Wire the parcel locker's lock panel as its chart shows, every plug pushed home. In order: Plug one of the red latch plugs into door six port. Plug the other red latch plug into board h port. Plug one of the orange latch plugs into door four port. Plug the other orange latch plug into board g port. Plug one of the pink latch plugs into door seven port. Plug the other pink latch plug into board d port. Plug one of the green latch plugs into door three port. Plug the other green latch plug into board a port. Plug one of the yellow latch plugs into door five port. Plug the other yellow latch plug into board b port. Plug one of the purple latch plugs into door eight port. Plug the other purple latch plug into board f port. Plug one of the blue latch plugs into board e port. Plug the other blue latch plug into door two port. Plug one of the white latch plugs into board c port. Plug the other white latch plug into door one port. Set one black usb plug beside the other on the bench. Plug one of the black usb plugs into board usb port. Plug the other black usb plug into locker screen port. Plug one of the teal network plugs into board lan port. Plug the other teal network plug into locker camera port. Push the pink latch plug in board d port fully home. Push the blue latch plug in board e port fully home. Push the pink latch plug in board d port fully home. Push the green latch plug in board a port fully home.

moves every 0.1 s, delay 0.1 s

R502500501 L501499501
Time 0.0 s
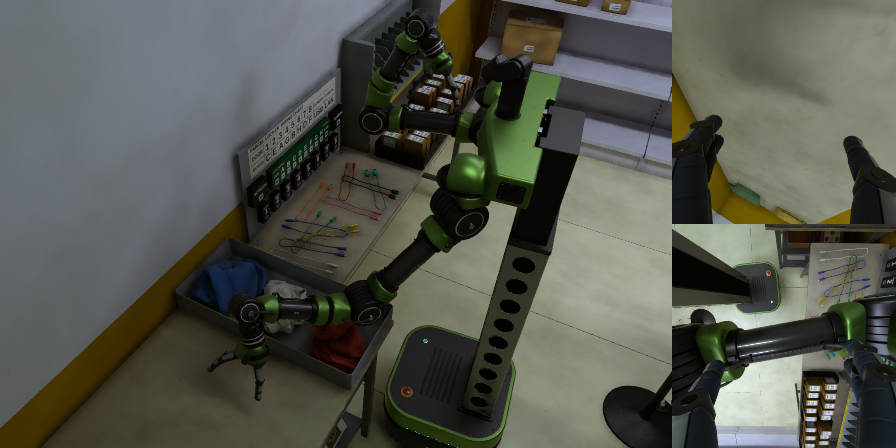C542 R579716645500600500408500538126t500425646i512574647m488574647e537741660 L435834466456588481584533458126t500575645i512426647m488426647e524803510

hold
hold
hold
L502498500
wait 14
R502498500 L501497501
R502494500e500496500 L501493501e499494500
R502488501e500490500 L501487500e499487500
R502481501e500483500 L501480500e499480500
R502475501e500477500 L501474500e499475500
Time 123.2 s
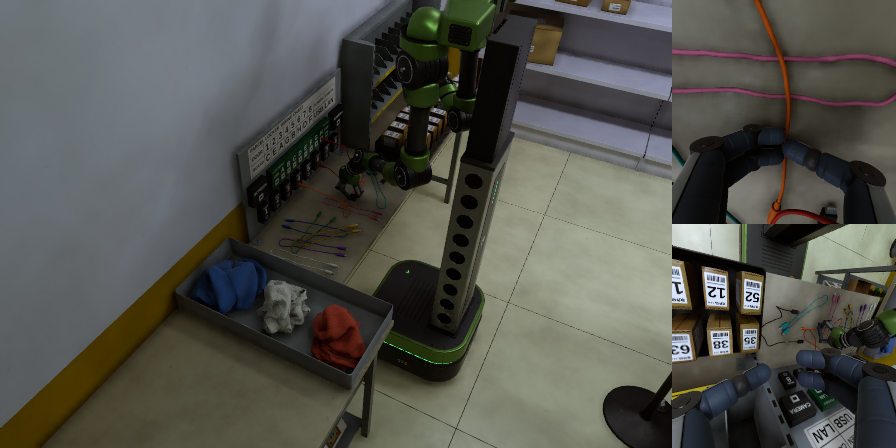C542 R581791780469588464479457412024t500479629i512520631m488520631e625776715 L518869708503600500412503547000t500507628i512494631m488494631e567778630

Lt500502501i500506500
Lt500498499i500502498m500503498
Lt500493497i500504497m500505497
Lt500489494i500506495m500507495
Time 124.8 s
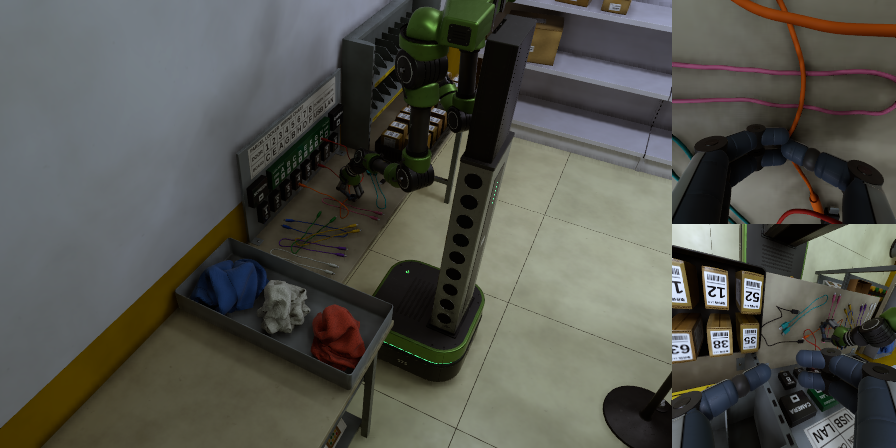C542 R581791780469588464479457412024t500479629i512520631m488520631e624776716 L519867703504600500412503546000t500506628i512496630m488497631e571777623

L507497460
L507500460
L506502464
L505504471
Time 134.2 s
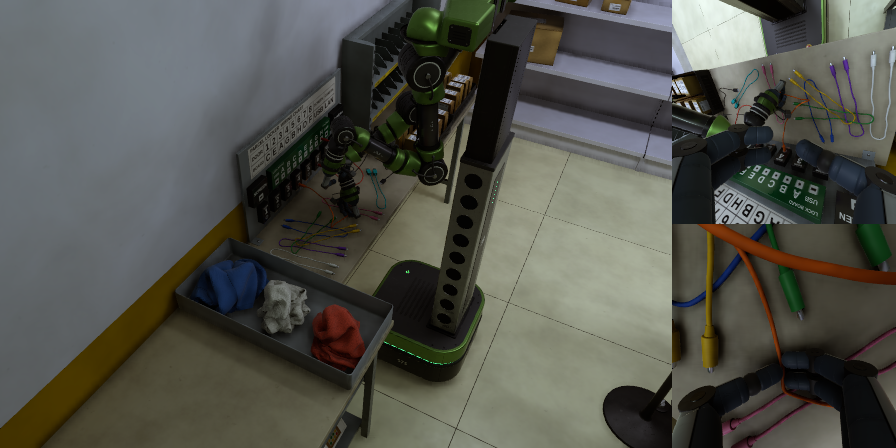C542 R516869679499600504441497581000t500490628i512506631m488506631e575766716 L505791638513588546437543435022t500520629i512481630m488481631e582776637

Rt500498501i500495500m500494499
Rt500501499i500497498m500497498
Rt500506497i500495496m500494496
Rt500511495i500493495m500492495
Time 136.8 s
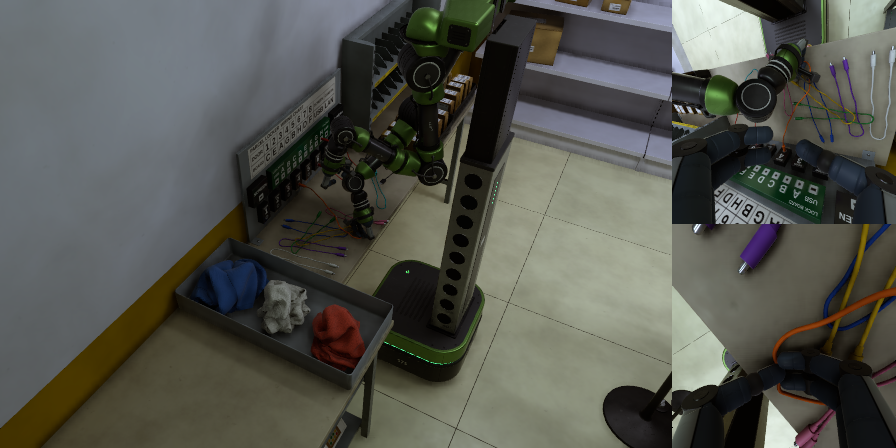C542 R529869647499600504441496581000t500492628i512503630m488503630e576763701 L504791638513588546437543435022t500520629i512481630m488481631e582776637

hold
hold
hold
hold
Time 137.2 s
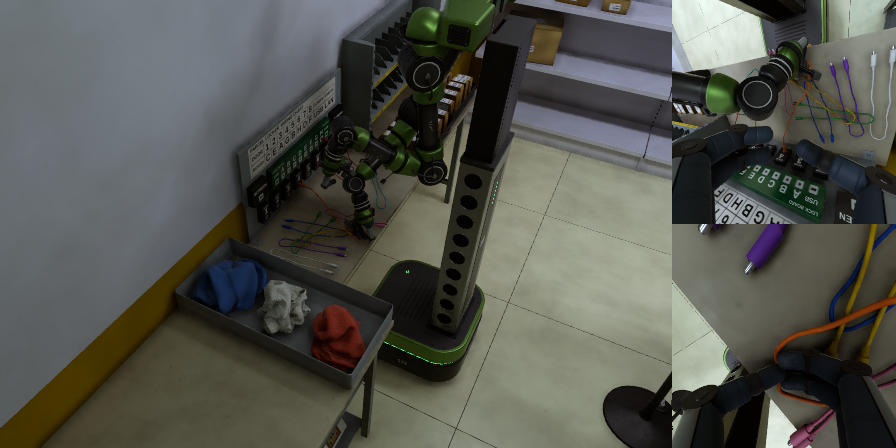C542 R530869646499600504441497581000t500492628i512503630m488503630e576763701 L505791638513588546437543435022t500520629i512481630m488481631e582776637

hold
Rt500508495
Rt500501498i500501499m500501498
Rt500487501i500516501m500516500
Rt500479502i500522501m500522501
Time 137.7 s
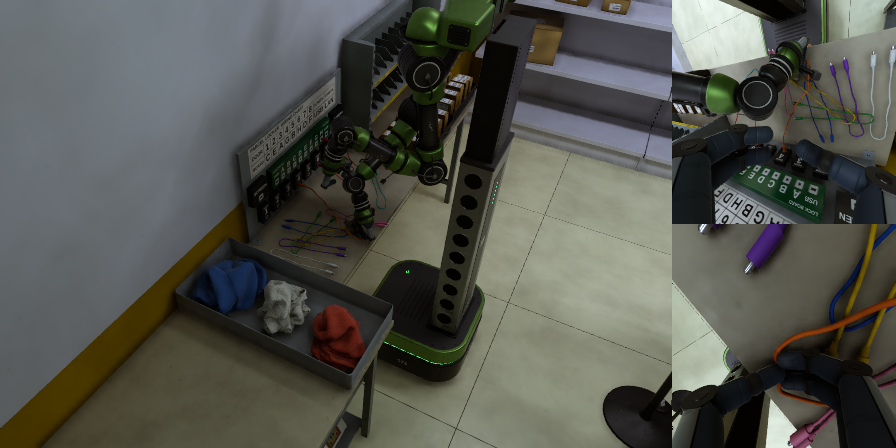C542 R529869646499600504441497581005t500487628i512510630m488509630e576763701 L504791638513588546437543435022t500520629i512481630m488481631e582776637

Rt500476503i500521501m500521501
Rt500485501i500517500m500517500
Rt500494500i500509500m500510500
hold
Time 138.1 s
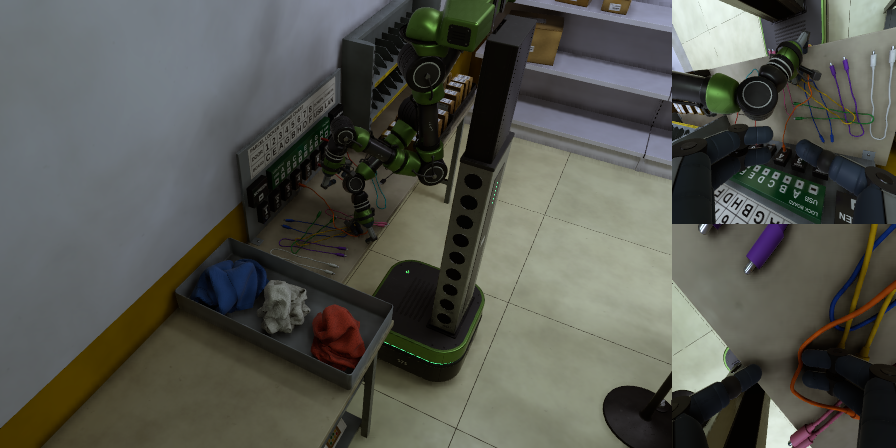C542 R529869646499600504441497581042t500469630i512528631m488528630e576763701 L504791638513588546437543435022t500520629i512481630m488481631e582776637

R501499500
R501495500
R501489500
R501483500
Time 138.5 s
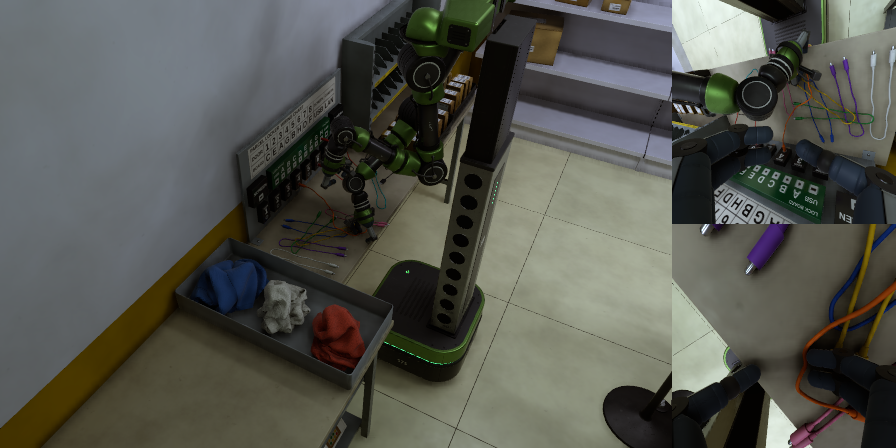C542 R529867646499600504441497581044t500469629i512530631m488530631e577763701 L504791638513588546437543435022t500520629i512481630m488481631e582776637

R502477500
R501474500
R501475501
R501482501
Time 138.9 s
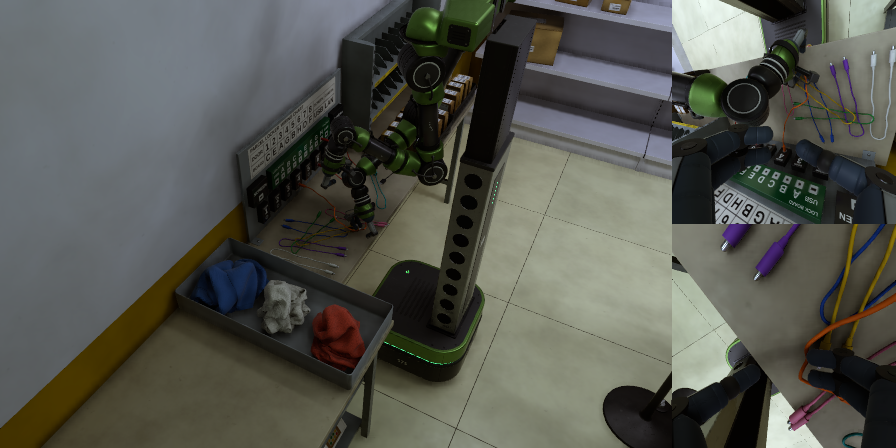C542 R530860646499600504441497581044t500469629i512530631m488530631e582767705 L505791638513588546437543435022t500520629i512481630m488481631e582776637

hold
hold
hold
hold
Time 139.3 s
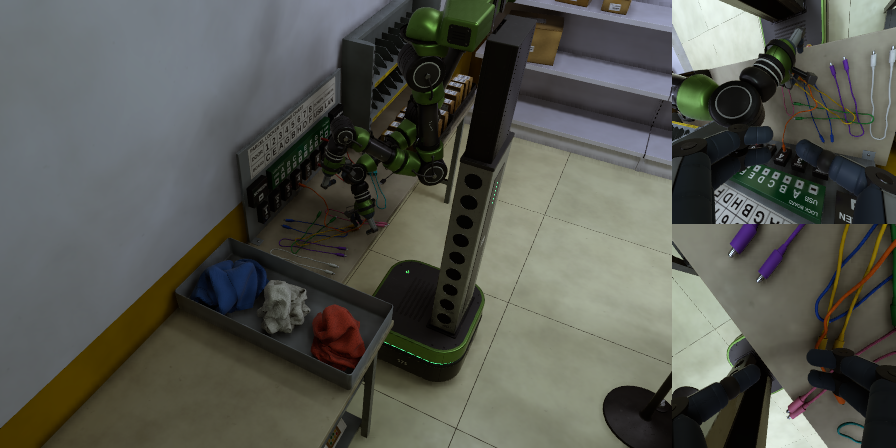C542 R529858646500600504441497581044t500469629i512530631m488530631e583768706 L504791638513588546437543435022t500520629i512481630m488481631e582776637

hold
hold
hold
R501499501
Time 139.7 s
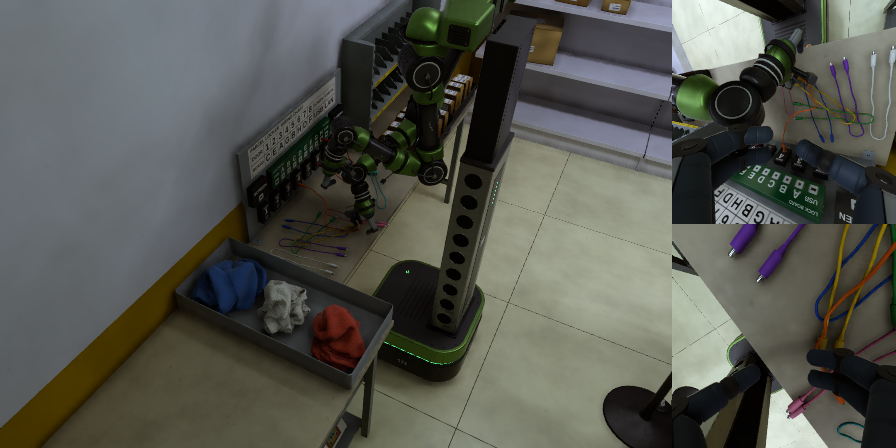C542 R529858646499600504441497581044t500469629i512530631m488530631e584768706 L505791638513588546437543435022t500520629i512481630m488481631e582776637

hold
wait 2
R503491503499500501500t500508500i500492500m500492500
R504482507498498504500t500502500i500499500m500499500
R509475519494494511500t500505498i500496499m500496499
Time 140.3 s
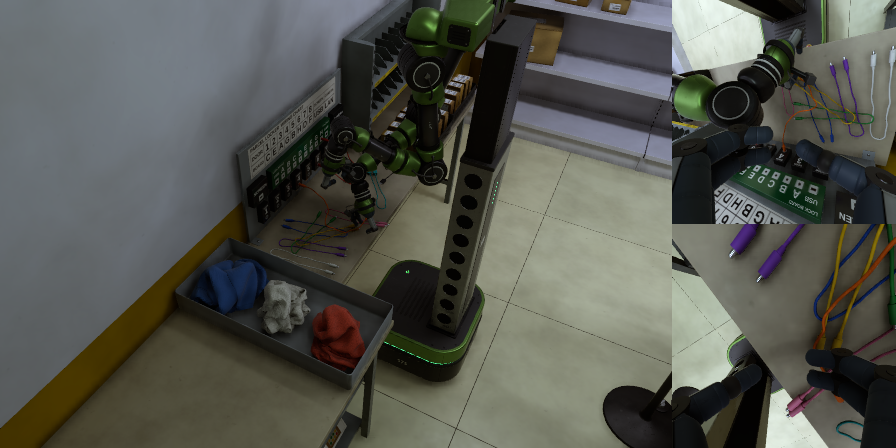C542 R530855647498600503441497581036t500473630i512526631m488526631e586769708 L504791638513588546437543435022t500520629i512481630m488481631e582776637

R515473531491489519500t500505500i500495500m500495500
R522471547489483526500t500505500i500495500m500495500
R528468559490477531500t500504501i500495500m500495500
R531467567493471533500t500501500i500499500m500499500
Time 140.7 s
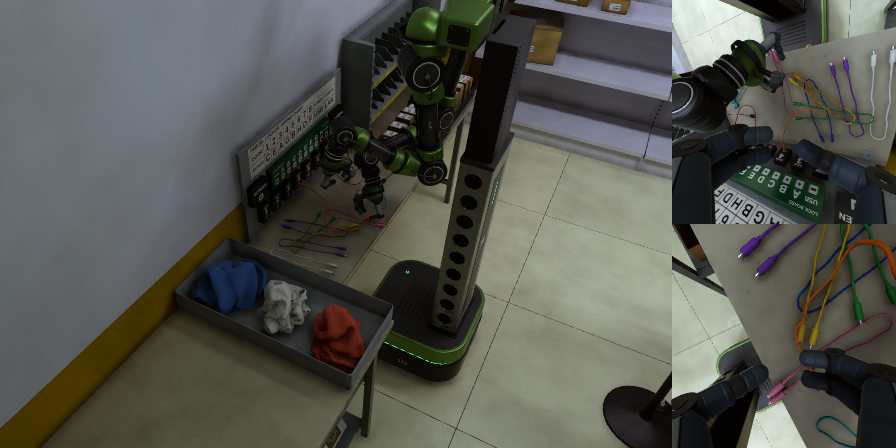C542 R534846660474596489430489571028t500477629i512522630m488522630e608777725 L505791638513588546437543435022t500520629i512481630m488481631e582776637

R532467571497467534500t500505498i500496499m500496499
R531467572500465533500t500501500i500499500m500499500
R531468572503465531500t500505498i500497499m500497499
R531468572506466529500t500500501i500500501m500500501
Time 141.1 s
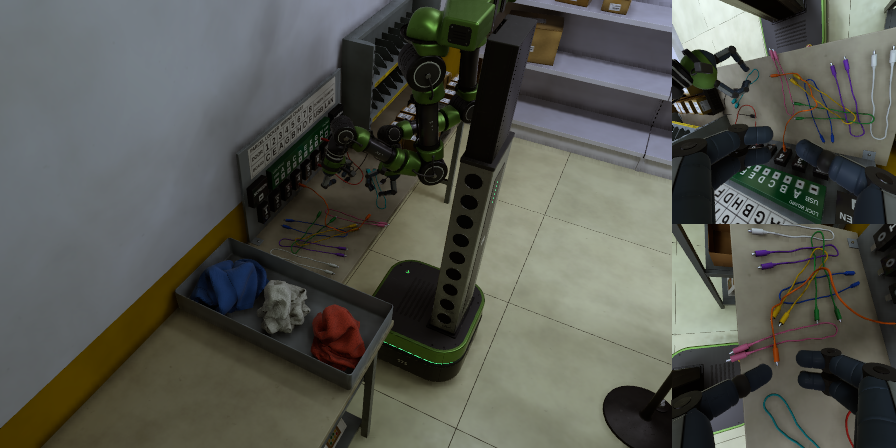C542 R545834686446579469417458538021t500481628i512519630m488520630e637776739 L505791639513588546437543435022t500520629i512481630m488481631e582776637

R531468572508467527500t500503499i500497499m500497499
R530468571511470525500t500498502i500500501m500500501
R530469571512472523500t500499501
R530469570514475520500t500498501
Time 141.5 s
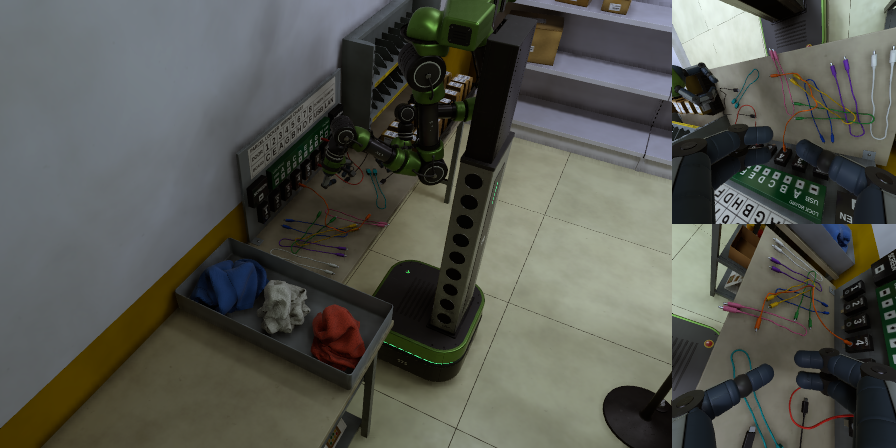C542 R552824706439567458424436508021t500481629i512519630m488519630e659769731 L505791639513588546437543435022t500520629i512481630m488481631e582776637

R529470569515477517500
R515480568515481513500
R495494569514484510500
R478505571512488507500
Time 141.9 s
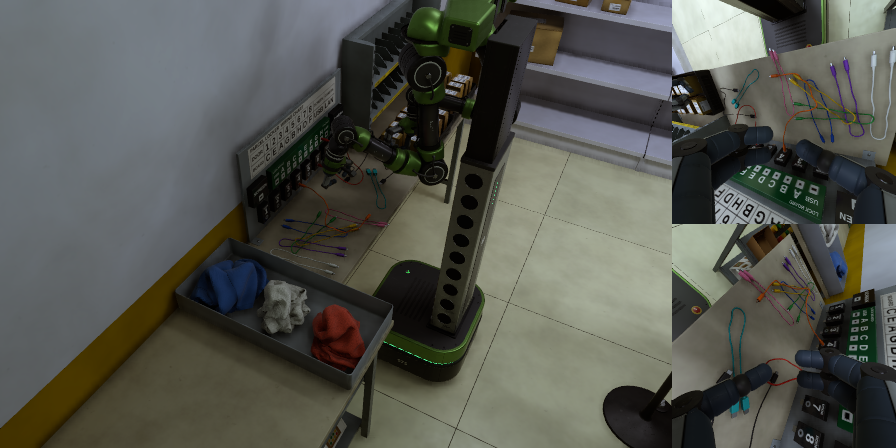C542 R558817728438563453437424481022t500480629i512519631m488519631e657767710 L505791638513588546437543435022t500520629i512481630m488481631e582776637

R469510574510490505500
R482502573511488504500
R505488569514484504500
R530472560518480504500
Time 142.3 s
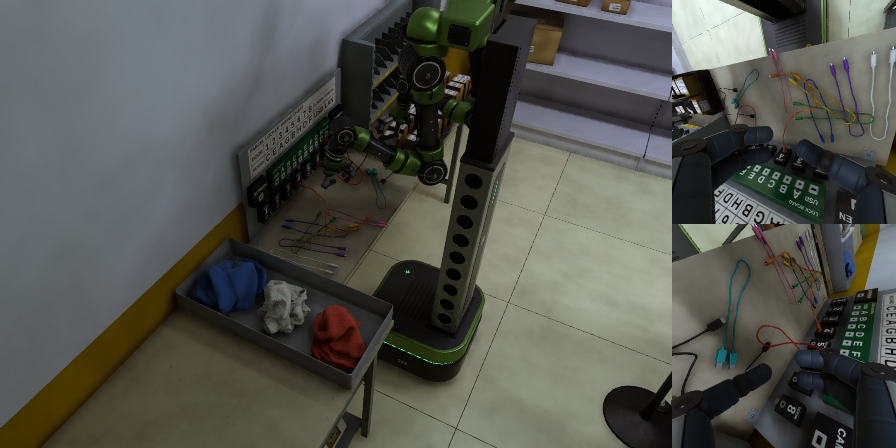C542 R552816754442566452448425460022t500480629i512519631m488519631e638774712 L504791639513588545437543435022t500520629i512481630m488481631e582776637

R546461550521476503500
R554455539523474500500
R557451532524472498500
R553453529523473496500
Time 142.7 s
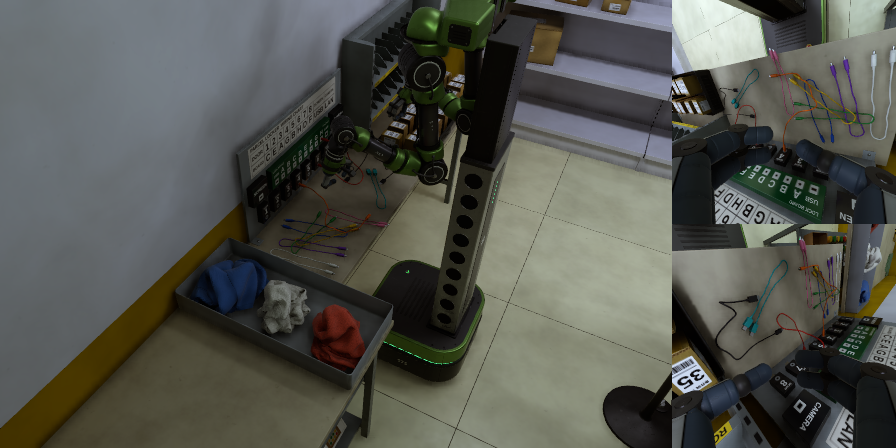C542 R567804766452575454463436433022t500480629i512519631m488519631e631775710 L505791638513588546437543435022t500520629i512481630m488481631e582776637

R546458529521476495500
R535467529517482494500
R524476529513487495500
R515485522508492496500
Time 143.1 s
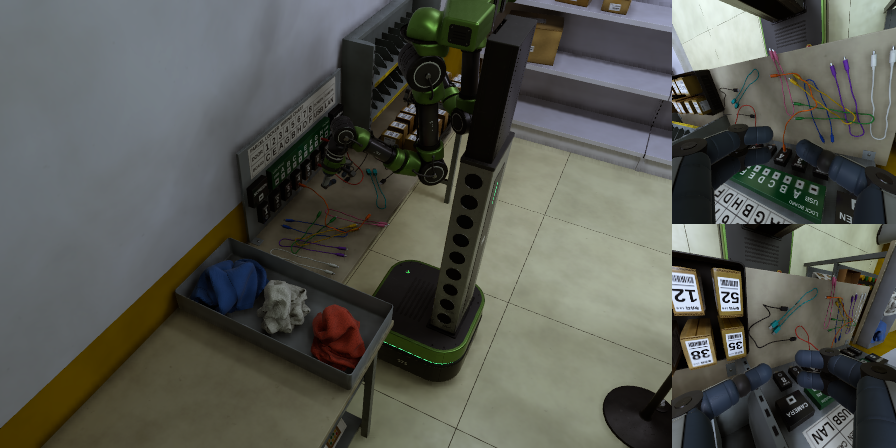C542 R580793776466586462477453415022t500480629i512519631m488519631e626776712 L505791638513588546437543435022t500520629i512481630m488481631e582776637

R508492513
hold
R501498502501500500500
R501499500
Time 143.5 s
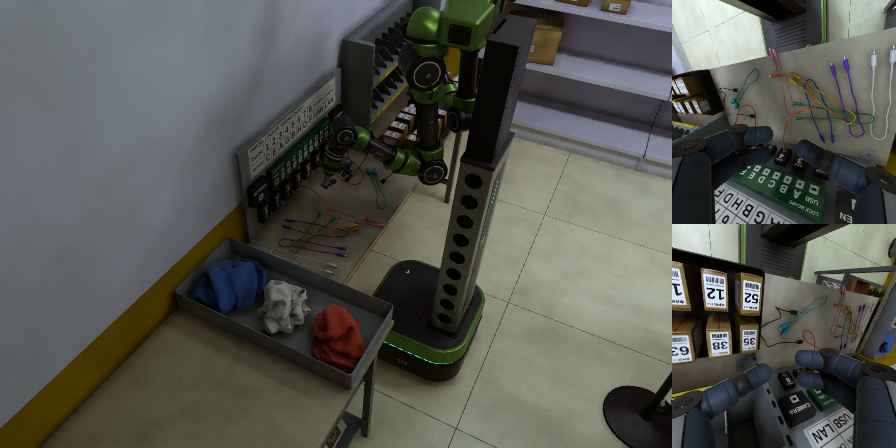C542 R582791780469588464479457412022t500480629i512519631m488519631e624776715 L505791639513588545437543435022t500520629i512481630m488481631e582776637

hold
R500502497499501500500
R495507489496503501500
R490514479491507502500
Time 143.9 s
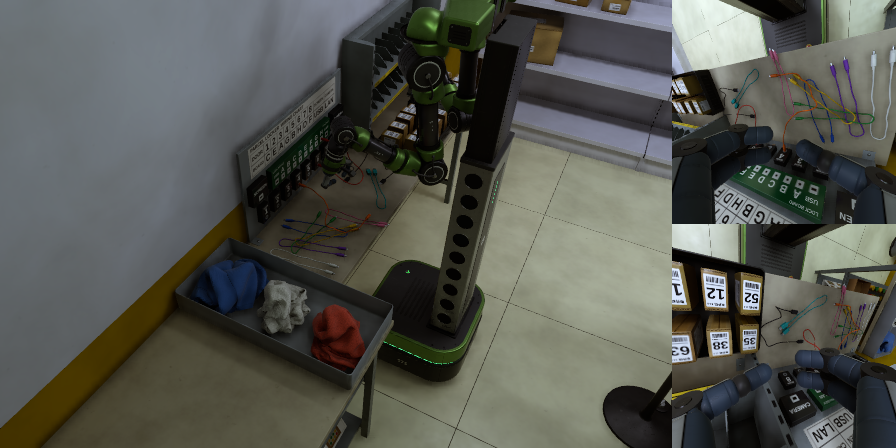C542 R581791779468588463478456413022t500480629i512519631m488519631e625776714 L505791639513588545437543435022t500520629i512481630m488481631e582776637

R482523470486514503500
R473531465481521502500
R462541465477529501500
R454547466474534499500
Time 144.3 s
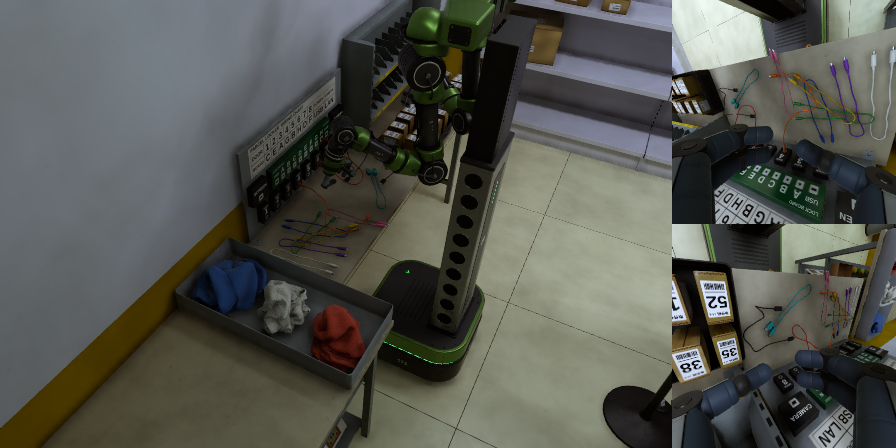C542 R573800768458579455463440429022t500480629i512519631m488519631e630775710 L505791638513588546437543435022t500520629i512481630m488481631e582776637

R450549464474537496500
R452546458476536493500
R465537446480531490500
R483526437484526489500
